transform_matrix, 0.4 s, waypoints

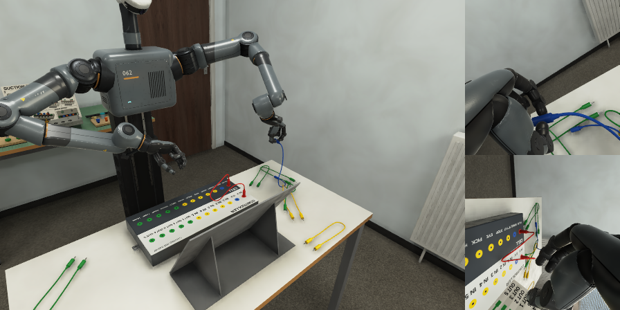R 379 -22 223, 70 25 -67, -34 94 0, 35, tips 16 21 124, 26 72 124, 6 72 124, -13 40 67. L 457 446 229, 0 -1 -100, 13 -99 1, 1, tips 18 -33 107, 25 -56 108, 6 -45 65, -13 -42 58. Base. Camera 1216 -447 763, -68 57 -46, 63 77 2
right matrix: -0.630 -0.337 0.700 0.379 -0.227 0.942 0.249 -0.022 -0.742 -0.002 -0.670 0.223; gripper: 0.035; thumb: 0.016 0.021 0.124; index: 0.026 0.072 0.124; middle: 0.006 0.072 0.124; ring: -0.013 0.040 0.067
left matrix: 0.991 0.134 0.001 0.457 0.134 -0.991 -0.006 0.446 0.000 0.006 -1.000 0.229; gripper: 0.001; thumb: 0.018 -0.033 0.107; index: 0.025 -0.056 0.108; middle: 0.006 -0.045 0.065; ring: -0.013 -0.042 0.058
base: 0.000 0.000 0.000

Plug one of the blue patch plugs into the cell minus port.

right matrix: -0.630 -0.337 0.699 0.379 -0.227 0.941 0.249 -0.022 -0.742 -0.002 -0.670 0.223; ring: -0.013 0.041 0.067
left matrix: 0.991 0.134 0.002 0.488 0.134 -0.991 -0.004 0.448 0.001 0.004 -1.000 0.267; gripper: 0.000; thumb: 0.019 -0.036 0.106; index: 0.025 -0.052 0.107
